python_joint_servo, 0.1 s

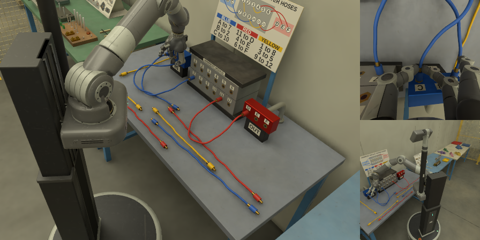R joints -48 59 19 72 -29 52 -68, 404 627 122, -1 16 -99, -52 84 14, 4, tips 0 -14 174, 30 99 175, 0 13 175, -30 95 176. Torso joints 866. Base. Camera 228 -830 1026, 11 73 -67, 99 -11 5
arm.servo_j([-0.843, 1.023, 0.328, 1.250, -0.507, 0.905, -1.180])
arm.gripper.move(0.004)
arm.move_thumb(0.000, -0.014, 0.174)
arm.move_index(0.030, 0.099, 0.175)
arm.move_middle(0.000, 0.013, 0.175)
arm.move_ring(-0.030, 0.095, 0.176)
torso.move(0.866)
base.move(0.000, 0.000, 0.000)

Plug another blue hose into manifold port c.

arm.servo_j([-0.843, 1.041, 0.328, 1.208, -0.516, 0.925, -1.205])
arm.gripper.move(0.000)
arm.move_thumb(0.000, 0.009, 0.162)
arm.move_middle(0.000, -0.021, 0.156)
arm.move_ring(-0.030, 0.094, 0.177)
